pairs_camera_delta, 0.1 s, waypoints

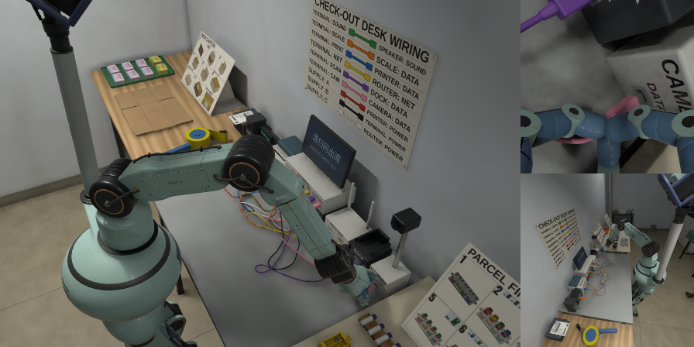R 311 346 1285, 51 48 72, 78 10 -62, 1, tips 0 -9 133, 6 3 130, -7 6 134. Base. Camera 1112, 0 -77 -63

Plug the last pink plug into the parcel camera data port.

position x=+4 y=-1 z=+2 rotation rx=+0.0 ry=+0.1 rz=+0.0 grip=-1 thumb thumb_x=+0 thumb_y=+6 thumb_z=-4 index index_x=-3 index_y=-2 index_z=-2 middle middle_x=+7 middle_y=-6 middle_z=-6 | base forward=+0 left=+0 turn_left=+0.0
